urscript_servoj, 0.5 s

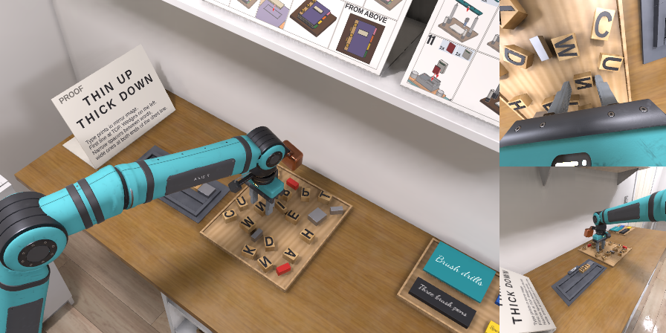R joints 24 16 88 0 75 -11, 749 -311 40, 0 0 -100, 22 97 0, 45. Base. Camera 13 -717 1137, 57 34 -75, 52 -85 1
servoj([0.4256, 0.2808, 1.5382, 0.0029, 1.3165, -0.2005])
rq_move(150)
set_base([0.000, 0.000, 0.0000])

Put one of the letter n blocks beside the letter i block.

servoj([0.4254, 0.2838, 1.5525, 0.0022, 1.2985, -0.2015])
set_base([0.000, 0.000, -0.0001])
